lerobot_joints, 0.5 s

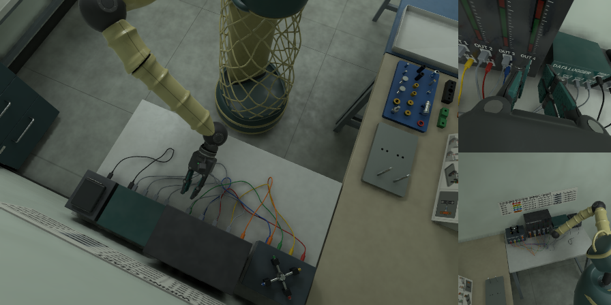R joints 114 63 29 107 23 67 125, 751 -624 152, 57 -62 -54, -75 -67 -1, 27. Torso joints 817. Base. Camera 983 -580 1175, -30 13 -95, 34 94 2
{"j1.pos": 114.4, "j2.pos": 63.4, "j3.pos": 28.8, "j4.pos": 107.3, "j5.pos": 23.5, "j6.pos": 66.7, "j7.pos": 125.1, "grip.pos": 24, "t1.pos": 817.0, "forward.pos": 0.0, "left.pos": 0.0, "turn_left.pos": 0.0}

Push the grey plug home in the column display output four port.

{"j1.pos": 109.3, "j2.pos": 60.8, "j3.pos": 28.7, "j4.pos": 104.4, "j5.pos": 11.8, "j6.pos": 68.2, "j7.pos": 130.9, "grip.pos": 24, "t1.pos": 817.0, "forward.pos": 0.0, "left.pos": 0.0, "turn_left.pos": 0.0}
